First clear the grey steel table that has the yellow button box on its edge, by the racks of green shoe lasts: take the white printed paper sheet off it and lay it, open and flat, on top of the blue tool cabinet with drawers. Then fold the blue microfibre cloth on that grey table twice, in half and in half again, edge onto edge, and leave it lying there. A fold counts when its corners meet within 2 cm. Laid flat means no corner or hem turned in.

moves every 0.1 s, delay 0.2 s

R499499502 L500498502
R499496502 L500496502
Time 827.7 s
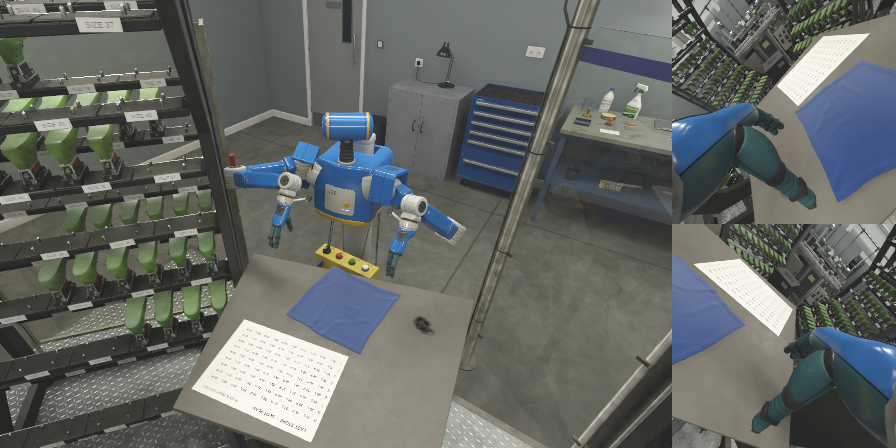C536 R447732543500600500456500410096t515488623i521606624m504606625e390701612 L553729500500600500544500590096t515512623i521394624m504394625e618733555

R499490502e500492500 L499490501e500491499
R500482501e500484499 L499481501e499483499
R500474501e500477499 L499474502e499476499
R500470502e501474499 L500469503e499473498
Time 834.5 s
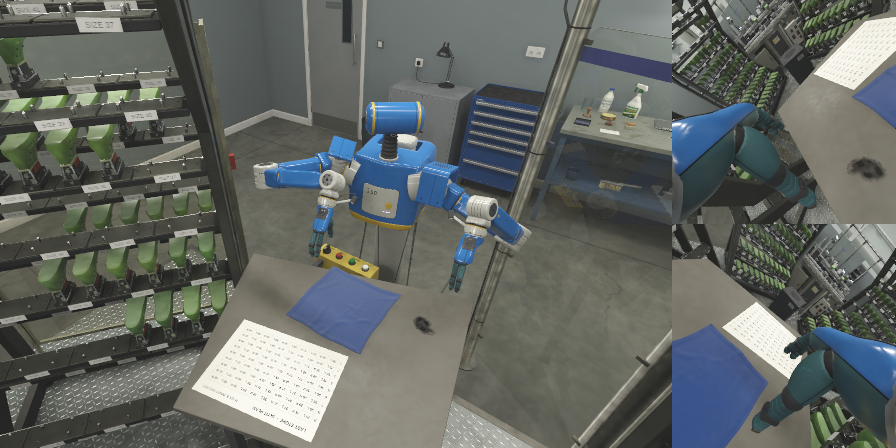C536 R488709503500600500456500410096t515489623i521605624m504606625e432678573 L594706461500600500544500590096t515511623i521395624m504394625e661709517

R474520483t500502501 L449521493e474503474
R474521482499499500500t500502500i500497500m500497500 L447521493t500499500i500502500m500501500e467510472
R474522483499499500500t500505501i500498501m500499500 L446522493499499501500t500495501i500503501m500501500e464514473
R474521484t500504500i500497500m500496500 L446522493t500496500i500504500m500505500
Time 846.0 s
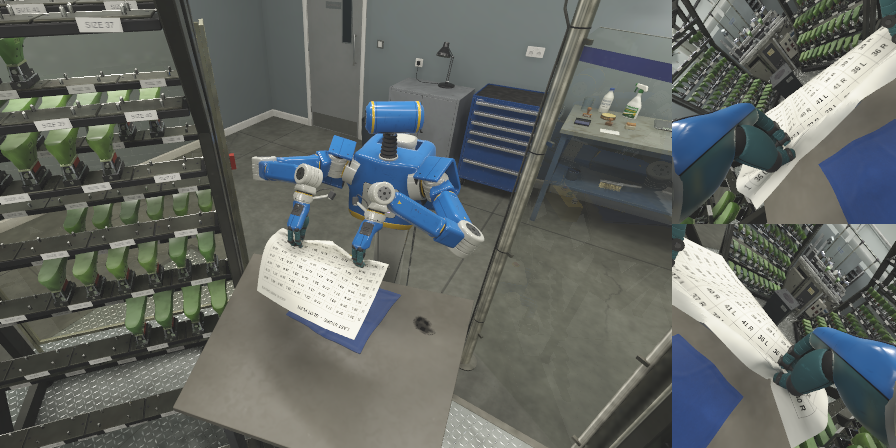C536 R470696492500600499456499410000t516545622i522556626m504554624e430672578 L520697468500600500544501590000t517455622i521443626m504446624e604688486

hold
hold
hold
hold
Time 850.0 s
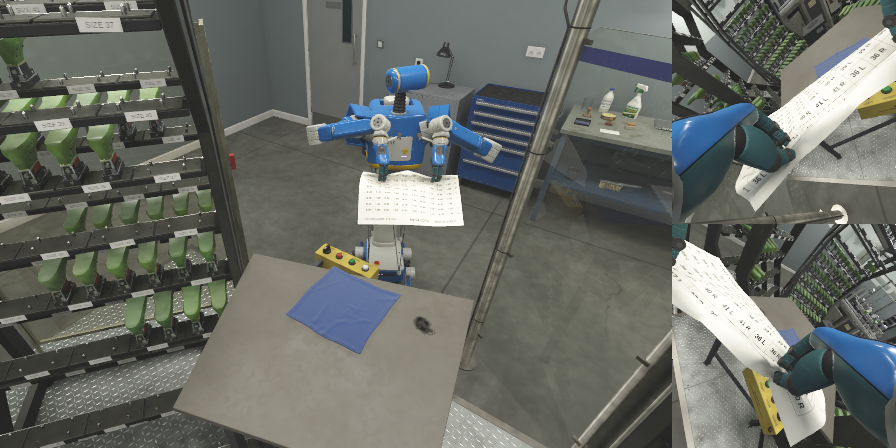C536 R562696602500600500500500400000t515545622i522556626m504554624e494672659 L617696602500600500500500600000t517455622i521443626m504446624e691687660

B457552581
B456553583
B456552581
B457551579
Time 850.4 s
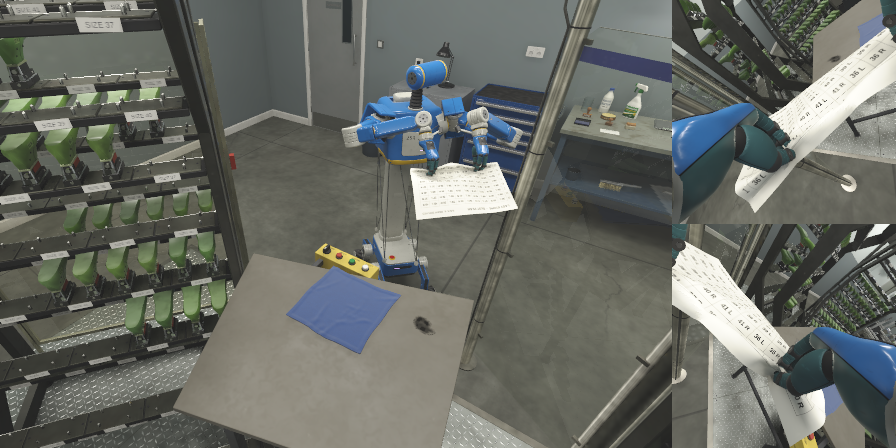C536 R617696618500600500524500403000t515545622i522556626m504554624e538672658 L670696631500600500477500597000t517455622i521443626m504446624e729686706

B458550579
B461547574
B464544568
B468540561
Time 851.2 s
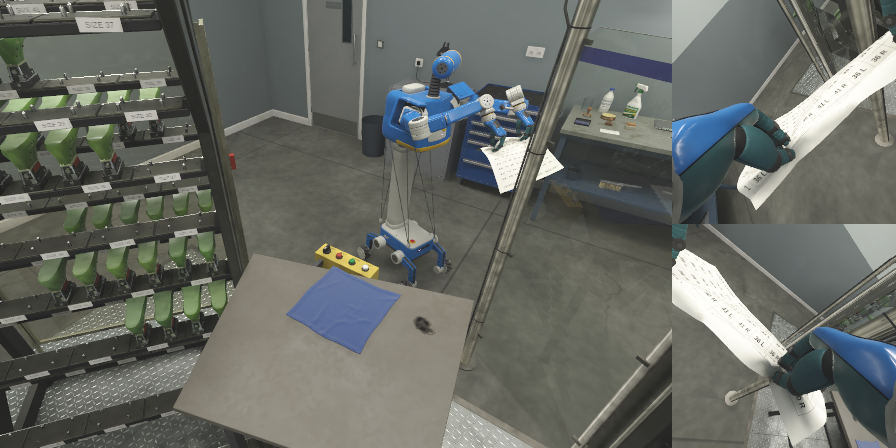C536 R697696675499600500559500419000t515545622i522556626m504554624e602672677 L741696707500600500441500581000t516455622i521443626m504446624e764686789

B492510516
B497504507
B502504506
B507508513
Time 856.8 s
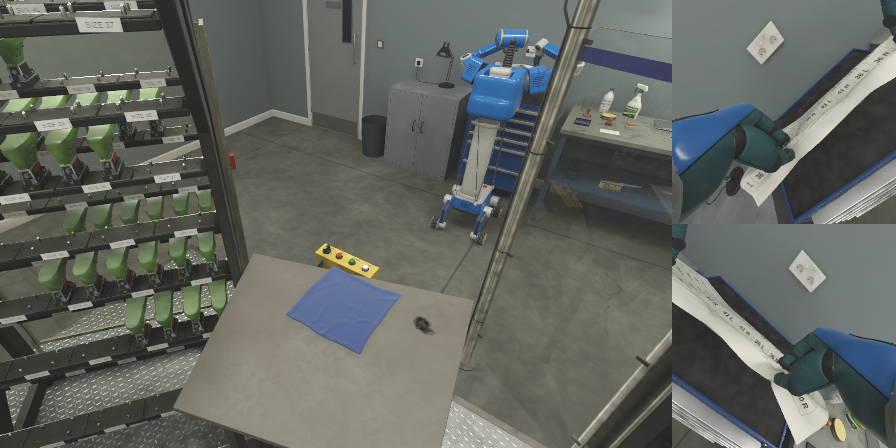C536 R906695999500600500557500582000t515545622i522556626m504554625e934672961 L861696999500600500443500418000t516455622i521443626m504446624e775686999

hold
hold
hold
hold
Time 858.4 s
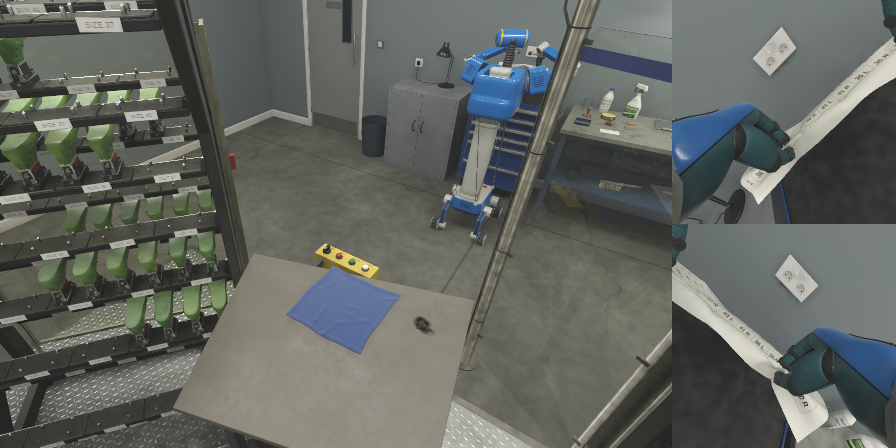C536 R923701999508599511557486581000t515545622i522555626m504554625e931676969 L878701999508599511443514419000t516455622i521443626m504446624e783689999

R521518528505501497500 L521517528505501496500
R514525519504501497500 L514525519504500497500e507512497
R508530510503500498500 L507530511e502514498
R502531502 L501531502e498516499
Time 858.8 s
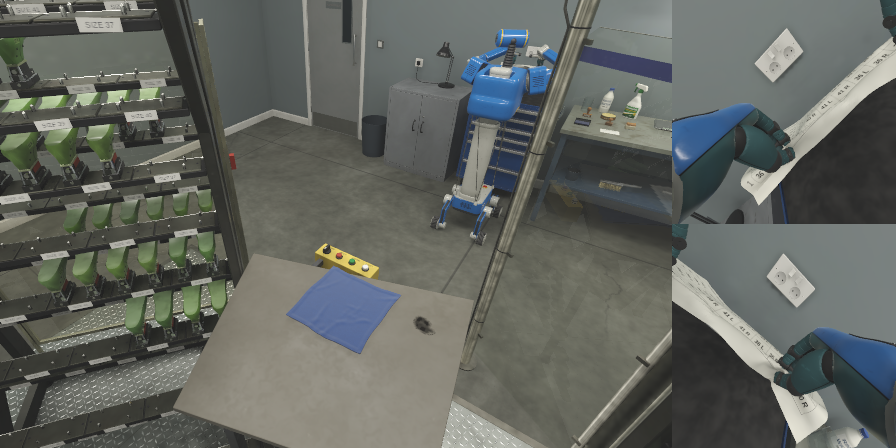C536 R933706999513598518556478580000t515545622i522555626m504554625e928680976 L888705999513598518444522420000t516455622i521443626m504446624e790692999

R498531496500500500500 L498532497e497519499
R496530493499500501500 L496531493499500500500e496518499
R494532491498500502500 L494532491498500501500e494517499
R492531488498500502500 L491531488497500502500
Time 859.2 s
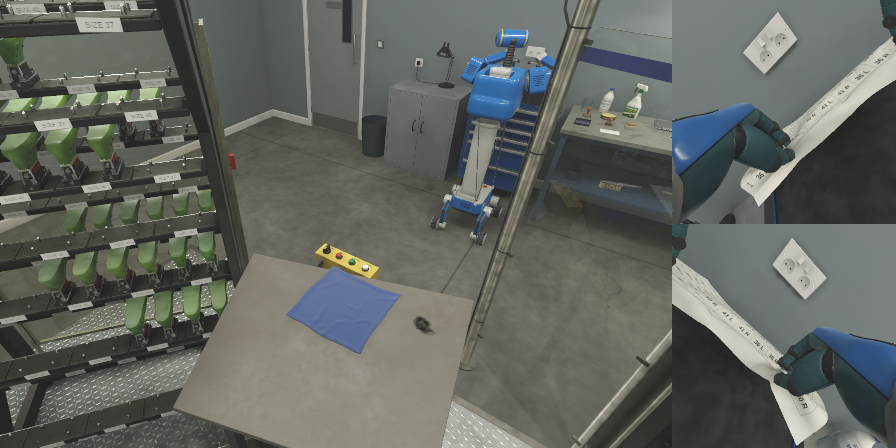C536 R935718999514597520556476579000t515545622i522555626m504554625e928686976 L890718999514597520444524421000t516455622i521443626m504446624e789698999

R490530485497500502500 L490530486497500502500
R488529483496500502500 L488530483496500503500
R488528483496500503500 L488528483496500503500
R488529483495500504500 L488529484495500503500
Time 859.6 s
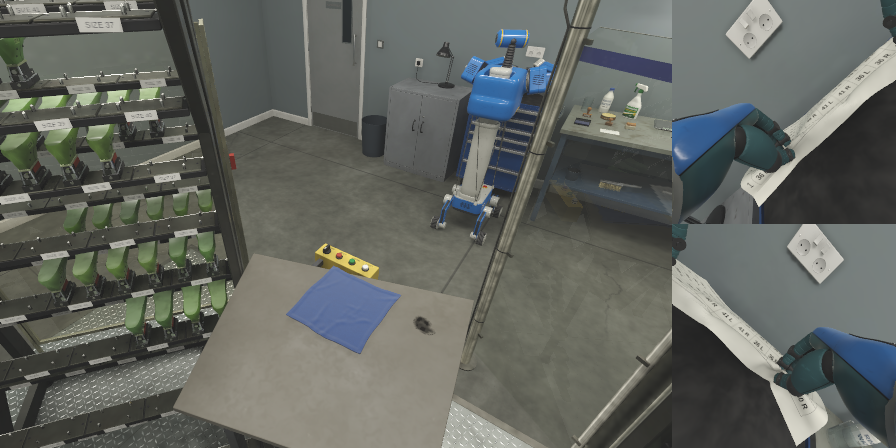C536 R933732999512598517556479580000t515545622i522555626m504554625e930692973 L888731999512598517444520420000t516455622i521443626m504446624e786704999

R489529484495500504500 L489529485495500503500
R490529486495500504500 L490530486495500504500
R492528488495500504500 L491528487495500504500
R492528489494500504500 L492528488494500504500e499509497
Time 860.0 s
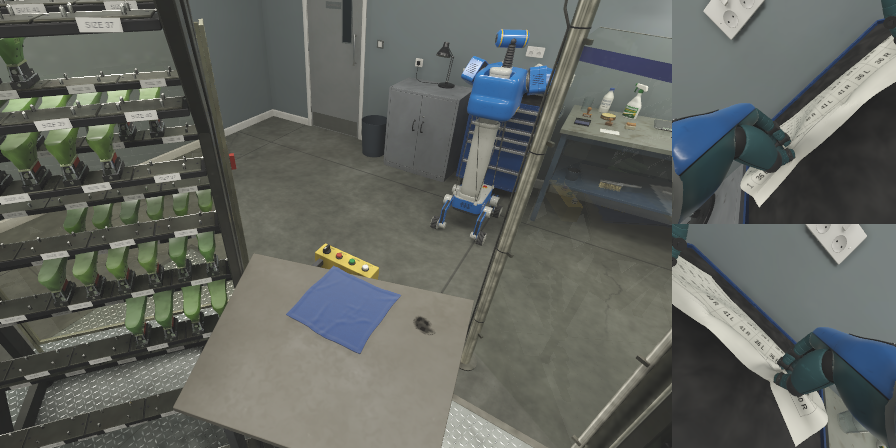C536 R928744999507599511557487581000t515545622i522555626m504554625e931697970 L883744999508599510443513419000t516455622i521443626m504446624e782710999

R493528489494500503500e497515501 L492527490494500504500e499507497
R494522491495500503500 L494521492496500503500
R495516493497500502500 L495516494497500502500
R497507496 L497508496498500501500
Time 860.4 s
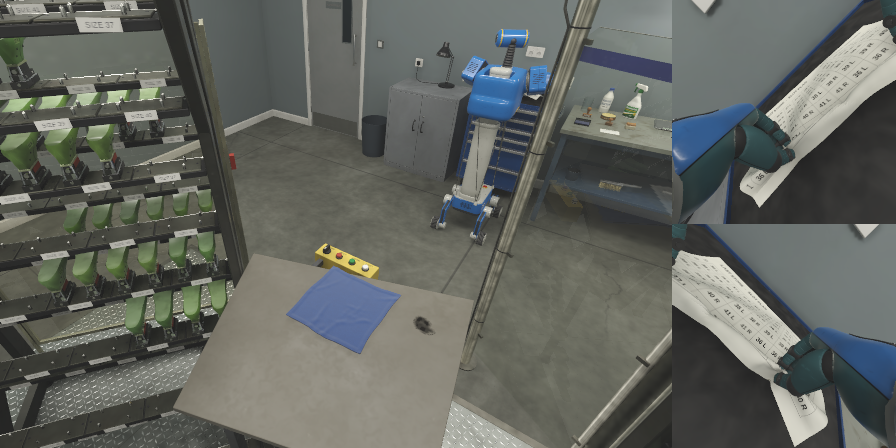C536 R924757999502600502557497582000t515545622i522556626m504554625e930703969 L879757999502600502442503418000t516455622i521443626m504446624e781715999

hold
hold
hold
hold
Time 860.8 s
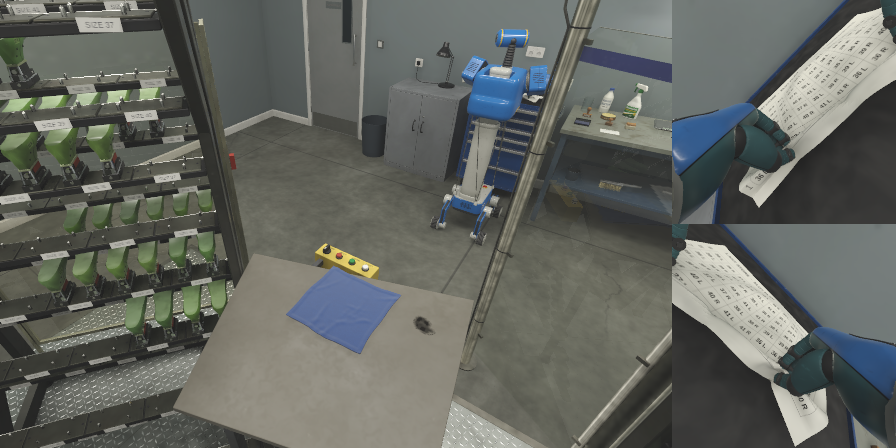C536 R923760999500600500558500582000t515545622i522556626m504554625e930704969 L879760999500600500442500418000t516455622i521443626m504446624e780716999

hold
L500498499
hold
hold
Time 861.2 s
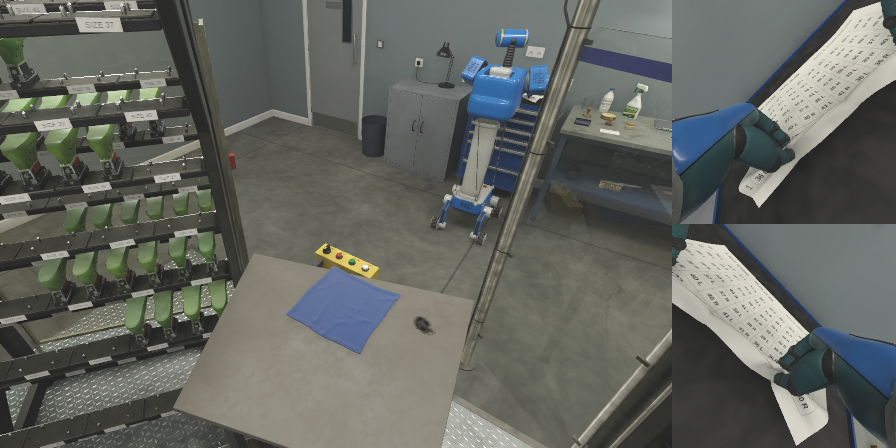C536 R923760999500600500558500582000t515545622i522556626m504554625e930704969 L879760999500600500442500418000t516455622i521443626m504446624e780716999

hold
R500505499 L499504499
R500511499 L499511499
R499515499 L499515499
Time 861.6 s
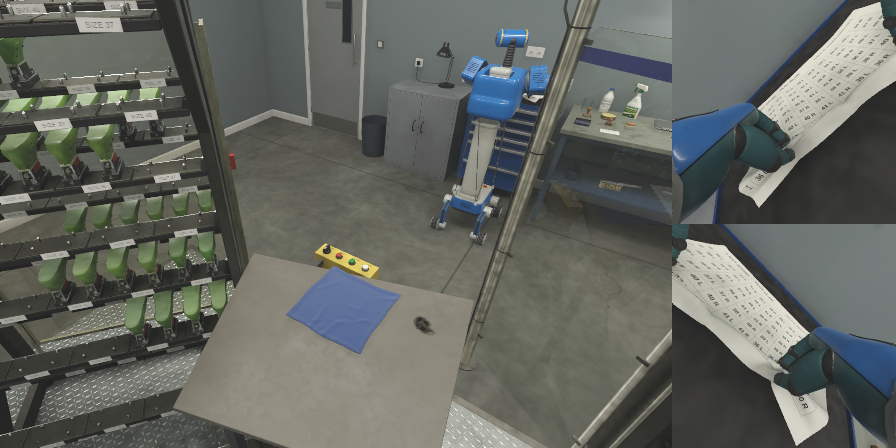C536 R924761999500600500558500582000t515545622i522556626m504554625e930704969 L879761999500600500442500418000t516455622i521443626m504446624e781716999

R499513499 L500513499
R499508499 L499508499
Rt502508497 L499503499
Rt502503499i499494497m500499499 Lt500497499i500507497m500500499
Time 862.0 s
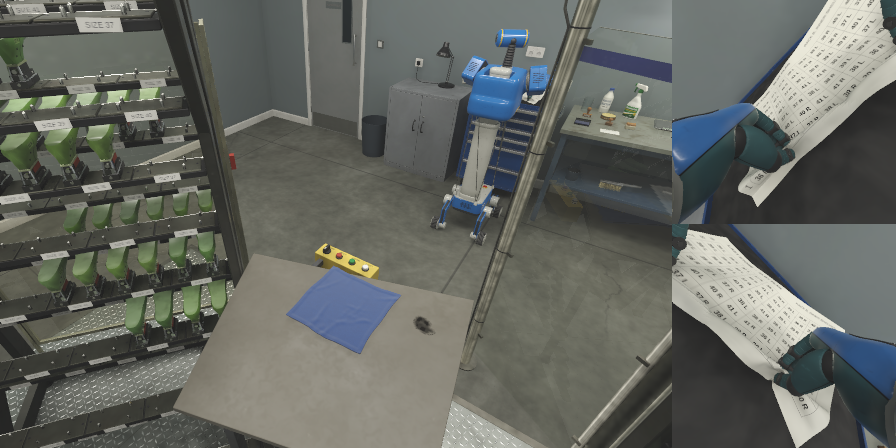C536 R924766999500600500558500582000t515545622i522556626m504554625e929706970 L879766999500600500442500418000t516455622i521443626m504446624e781719999

Rt501494501i499501499m500504500 Lt500506501i500500499m500496501
Rt501487502i499505500m500507501 Lt499512502i500495500m500493501
Rt501487502i500506500m500507501 Lt499513502i500494500
Rt500488502i500507501m500506501 Lt499511502
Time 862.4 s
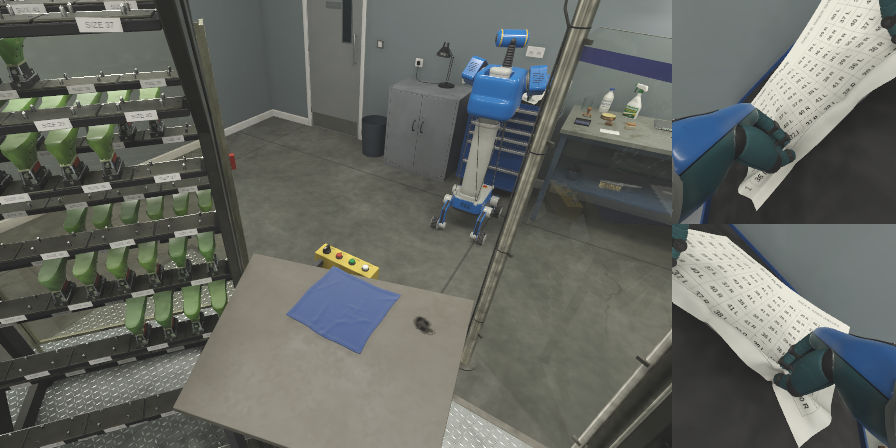C536 R924766999500600500558499582002t515541623i521557625m504558625e929706970 L879766999500600500442500418003t516461623i521443625m504442625e781719999

Rt500492501 Lt500507501i500495501
Rt500494501i500504501m500503501
Rt500489500i500509500m500508500 Lt500509500i500492500m500494500
Rt500487500i500511500m500511500 Lt500511500i500489500m500492501
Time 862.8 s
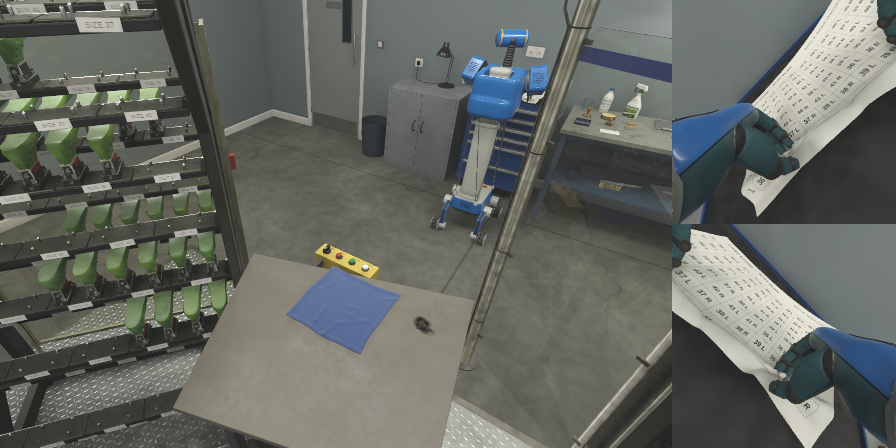C536 R923766999500600500558499582016t515531624i521562625m504563625e929706970 L879766999500600500442500418016t515470625i521438625m504439625e781719999

Rt501488500i500511500m500510500 Lt500511499i500489499m500494500
Rt501491500 Lm500497500
R499501499t501487500i500512499m500511500 Lt501510499i499490499m500492500
Rt500486499i500514499m501513499 Lt501514499i499487500m500486500
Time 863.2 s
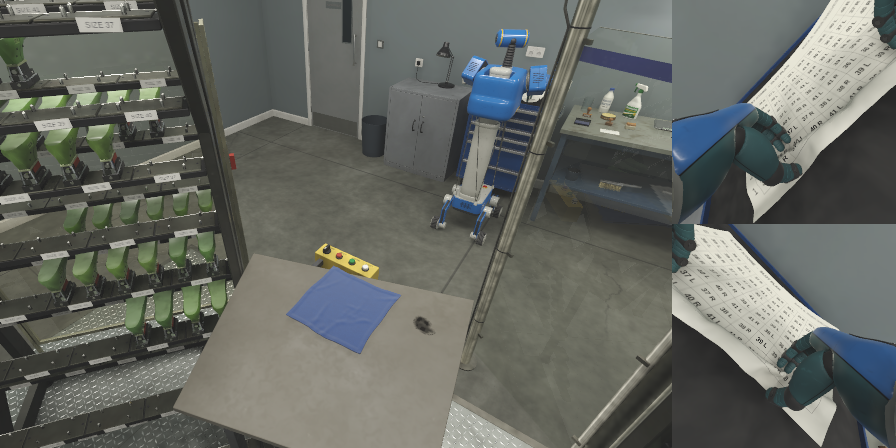C536 R924766999500600500558499582038t515520624i521572625m504573625e929706970 L879766999500600500442500418035t514480624i521428625m504432625e781719999

Rt500493500i500513499m501511499 Lt501511500i500491500m500485500
Ri500501500 Lt500502501i500496501m500489500
Rt499502500i500495501m500502500 Lt500495501i500502501m500493500
Rt499503500i500493501m499495501 Lt500494501i500505501
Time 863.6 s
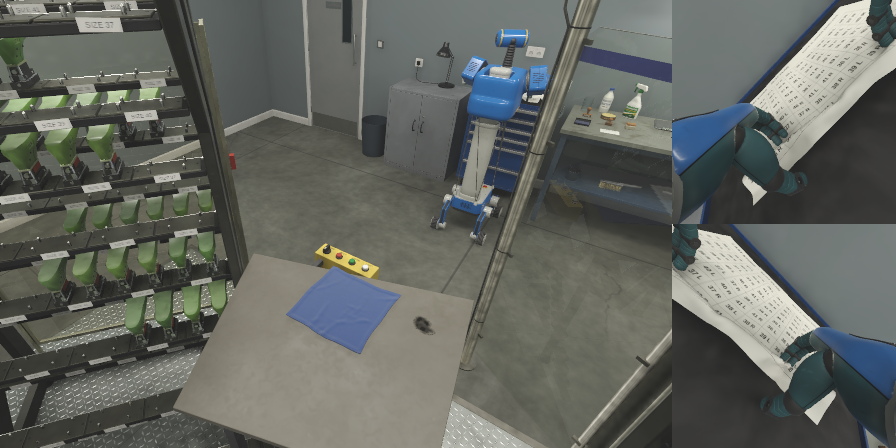C536 R924766999500600500558499582063t516508624i521586624m505586624e929707970 L879766999500600500442500418060t515492623i521416624m504419625e781719999

Rt499504501m499493501 Lt500498500i500502500
Rt500505500m500500501 Lt500494500i500504500m500503500
Rt501511500i500494500m500499500 Lt501488499i500507499m500507500
Rt501517498i500491499m500497499 Lt501486499i500509500m500508500
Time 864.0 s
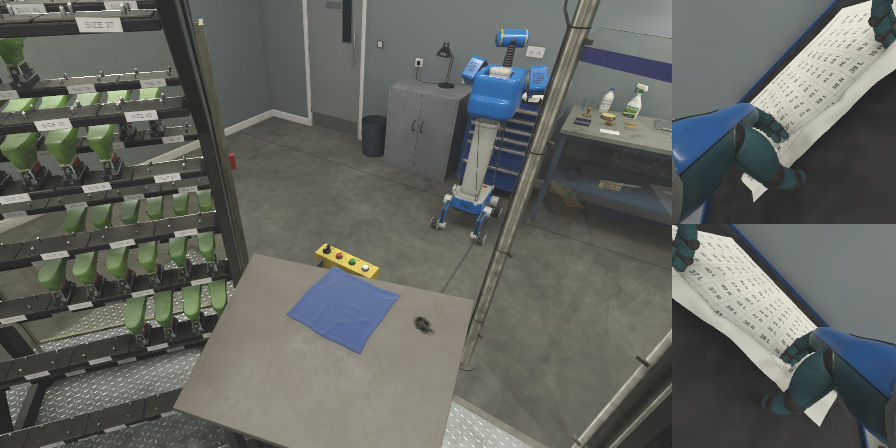C536 R923766999500600501558499582055t515511624i521580625m504582625e929706970 L879766999500600500442500418057t515488624i521418625m504414625e781719999

Rt501515499i500490499m500496500 Lt501488498i500508499m500507499
Rt500509499m500495500 Lt499509501i501497501m500500501
Rt500502500m500496500 Lt499512501i501493501
Rt499494501i500502501m500499501 Lt499510501i501492501m500498501
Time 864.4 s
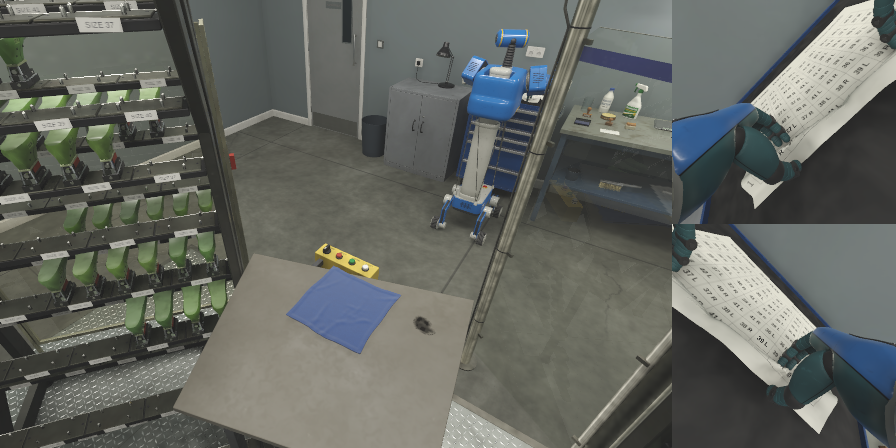C536 R923766999500600500558499582033t516527623i521570624m504578625e929706970 L879766999500600500442500418036t516476623i521427625m504422624e781719999

Ri500502501m500499501 Li500494500
Li500495500
Rt500498500
hold
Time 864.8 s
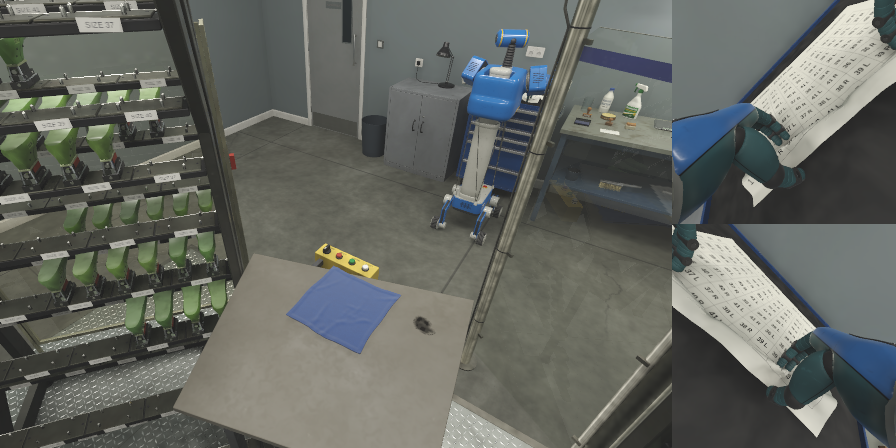C536 R923766999501600501558499582037t515522624i521571625m504577625e929706970 L879766999500600500442500418051t515486624i521421626m504419625e781719999

R500499499 L500498500m500502500
R500492499 L500491500i500496500
R500483500 L500482500
R499472500 L499472499i500502500
R498466497t500494501i500507500m500502500 L497466497t500498500i500504500m500501500
R496462491 L492462494t500499500i500501500
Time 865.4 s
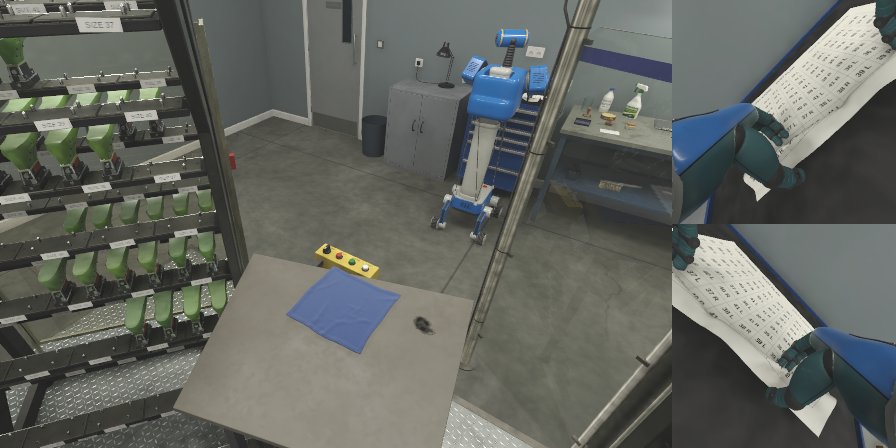C536 R924763999500600500558500582037t515522624i521571625m504576625e930705969 L879763999500600500442500418052t515486624i521417626m504421626e781718999

R494462484t500498500i500502500m500498500 L486463489t500495500i500501500m500502500e490483507
R491465473t500501500i500498500 L477465483t500496500i500505500m500504500
R487469465t500505500i500495500m500495500 L469469478t500496500m500505500
R485472459t500502500i500499500m500499500 L463472474t500496500i500505500m500505500
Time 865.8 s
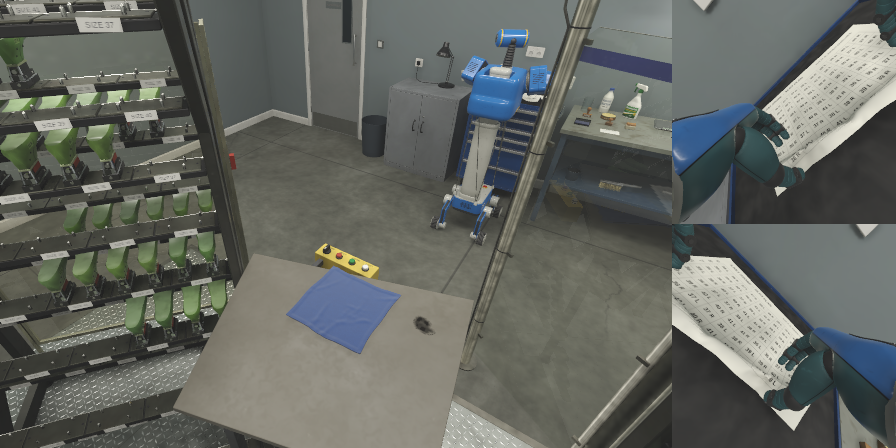C536 R923750999500600500558499582045t515517625i521577625m504577626e932698967 L876750999500600500442500418048t515484624i521420626m504422626e778712999

R484473457t500506499i500497499m500498499 L461473472t500496500i500506500m500505500
R485475458t500504500i500495500m500495500 L463475473t500496500i500506500m500505500
R487478462499500501500t500504500i500496500 L466478476t500496500i500506500m500505500
R490483471t500503500i500496500m500496500 L474484482t500496500i500504500
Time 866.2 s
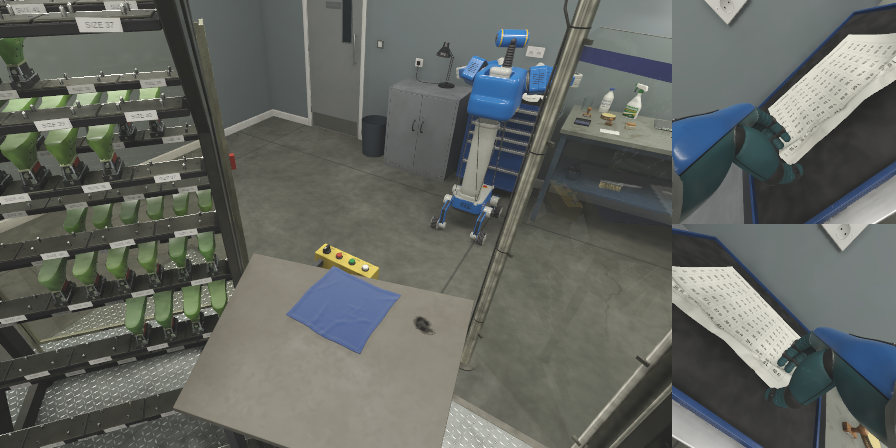C536 R916737999501600501558499582035t515523624i521572625m504573625e938690953 L861737999501600500442501418035t515478624i521428626m504429626e763707999

R493489481t500501500i500499500m500499500 L483489488i500503499
R497494491t500506499i500496499m500498499 L492494494t500493499i500506499m500503499
Rt500502500i500499500m500499500 Lt500499500i500501500m500500499
Rt500506498i500496499m500497499 Lm500499500
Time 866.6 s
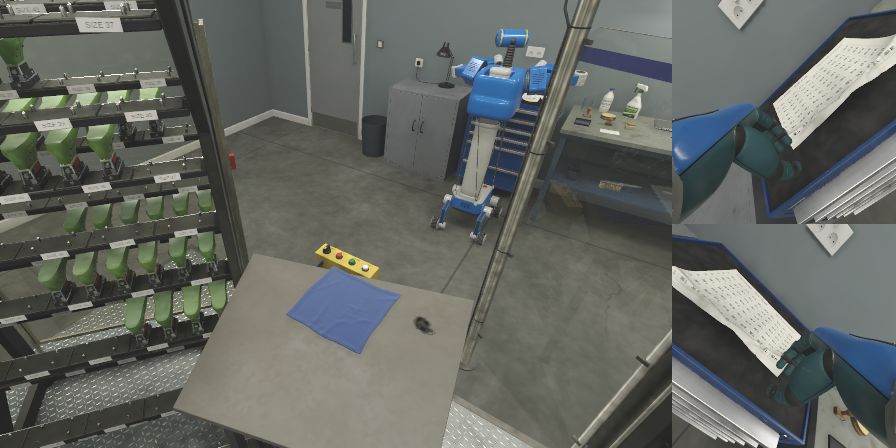C536 R913731999500600500557500582028t515526624i521568625m504568625e939687946 L852731999501600500442501418026t515474624i521433625m504433625e757705999

Rt500501500i500500501m500499500
Rt500498501i500501501 Li500499500
Rt500499500i500501500 Li500499500 B497500497
Rt500498501 B490498489
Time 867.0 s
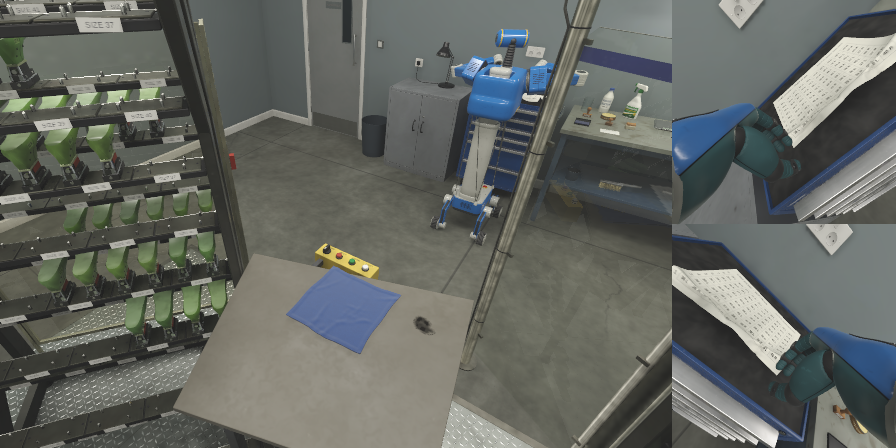C536 R913731999500600500557500582020t516530623i521565625m504566625e939687946 L852731999500600500442500418024t515473624i521434625m504433625e757705999

B481496478
Ri500501501 B471494467
B461493456
B452492446
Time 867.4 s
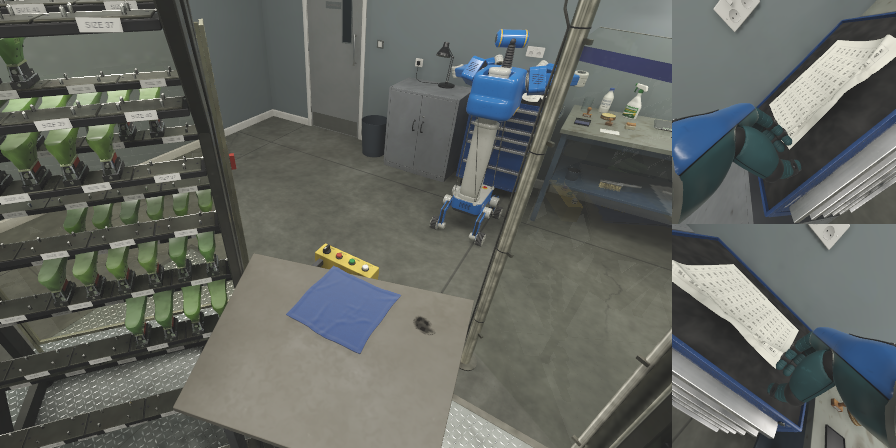C536 R915732999500600499561501579024t515527624i521566625m504566625e935687931 L855732999500600499439499421025t515473624i521433625m504433625e761705999

B445491439
B439491432
B435491428
B432491424
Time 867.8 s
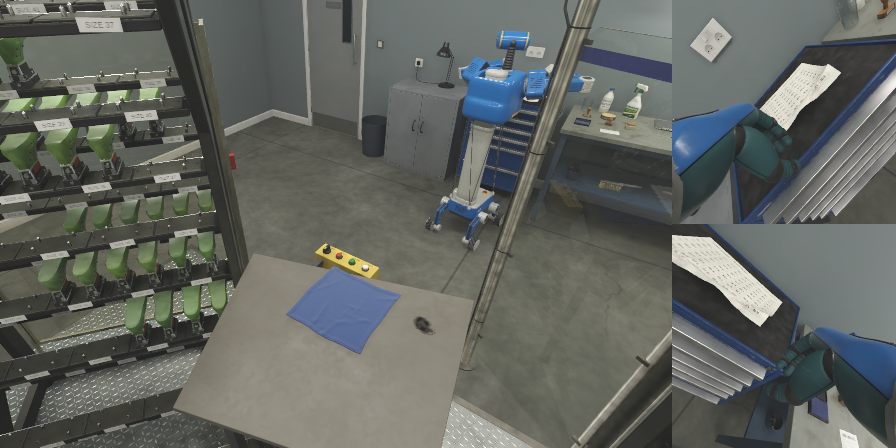C536 R917732998500600500572500570025t515527625i521567626m504566625e925687900 L865732999500600500428500430025t515473624i521433625m504433625e770705999

B431491423
B431491423
B432490424
B437490428
